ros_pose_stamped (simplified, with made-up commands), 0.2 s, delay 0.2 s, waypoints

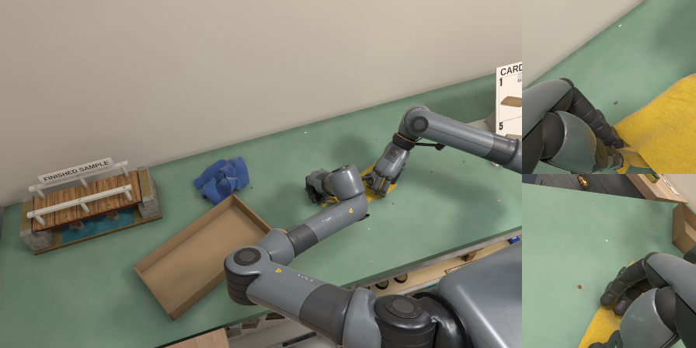R 532 -111 17, 1 0 -100, -36 93 0, 42, tips 17 17 124, 26 76 124, 6 76 125, -15 76 121. L 574 81 27, 0 0 -100, -99 -12 0, 0, tips 16 -38 125, 24 -52 125, 6 -51 126, -13 -48 121. Camera -50 464 1027, 60 -19 -77, -38 -92 -7
right_pose: {position: {x: 0.5318, y: -0.1107, z: 0.0175}, orientation: {x: -0.182, y: 0.983, z: 0.002, w: 0.004}}
right_gripper: {position: 0.0423}
right_thumb: {thumb_x: 0.0167, thumb_y: 0.0171, thumb_z: 0.1237}
right_index: {index_x: 0.0262, index_y: 0.0757, index_z: 0.1245}
right_middle: {middle_x: 0.0056, middle_y: 0.0763, middle_z: 0.1249}
right_ring: {ring_x: -0.0152, ring_y: 0.0760, ring_z: 0.1208}
left_pose: {position: {x: 0.5744, y: 0.0812, z: 0.0271}, orientation: {x: 0.748, y: -0.664, z: 0.000, w: 0.001}}
left_gripper: {position: 0.0000}
left_thumb: {thumb_x: 0.0155, thumb_y: -0.0378, thumb_z: 0.1251}
left_index: {index_x: 0.0239, index_y: -0.0518, index_z: 0.1253}
left_middle: {middle_x: 0.0056, middle_y: -0.0510, middle_z: 0.1259}
left_ring: {ring_x: -0.0126, ring_y: -0.0479, ring_z: 0.1212}

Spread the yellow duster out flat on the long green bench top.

right_pose: {position: {x: 0.5200, y: -0.1117, z: 0.0182}, orientation: {x: -0.176, y: 0.984, z: 0.002, w: 0.001}}
right_gripper: {position: 0.0430}
right_thumb: {thumb_x: 0.0170, thumb_y: 0.0170, thumb_z: 0.1239}
right_index: {index_x: 0.0263, index_y: 0.0762, index_z: 0.1240}
right_middle: {middle_x: 0.0056, middle_y: 0.0786, middle_z: 0.1254}
right_ring: {ring_x: -0.0156, ring_y: 0.0758, ring_z: 0.1206}
left_pose: {position: {x: 0.5745, y: 0.0810, z: 0.0274}, orientation: {x: 0.751, y: -0.661, z: 0.000, w: 0.001}}
left_thumb: {thumb_x: 0.0189, thumb_y: -0.0600, thumb_z: 0.1170}
left_index: {index_x: 0.0228, index_y: -0.0408, index_z: 0.1209}
left_middle: {middle_x: 0.0056, middle_y: -0.0432, middle_z: 0.1218}
left_ring: {ring_x: -0.0131, ring_y: -0.0483, ring_z: 0.1211}
